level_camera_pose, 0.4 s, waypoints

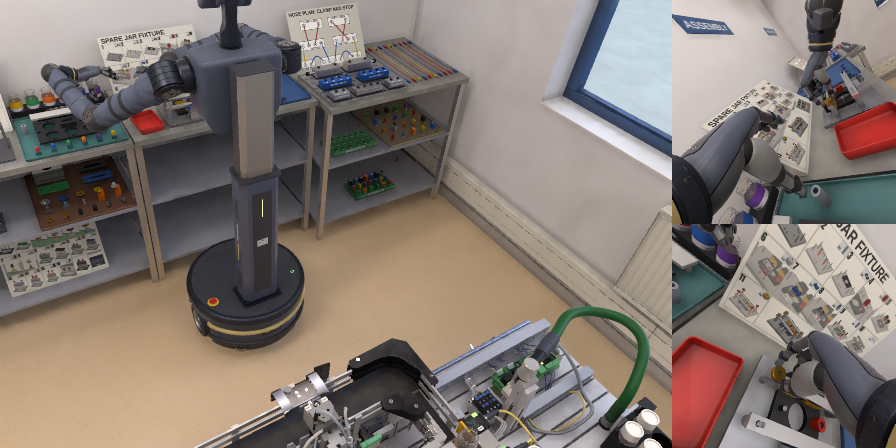R -644 1157 2108, 0 100 0, -50 -1 86, 5, tips 5 33 125, 24 62 126, 7 45 69, -10 41 62, -21 40 57. L -853 1105 2039, 33 86 38, -56 50 -66, 96, tips 15 12 123, 21 -106 124, 4 -106 125, -13 -107 122, -28 -104 102. Base. Camera 1247, 5 65 76, 100 -8 0
R339789777500600500450499586005t500500500i500500500m500500500r500500500l500500500 L287776760533586538444550434096t500500500i500500500m500500500r500500500l500500500 B500500500

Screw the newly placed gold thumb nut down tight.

R339789777500600500451500587000t514507497i493493497r500500499 L287776759
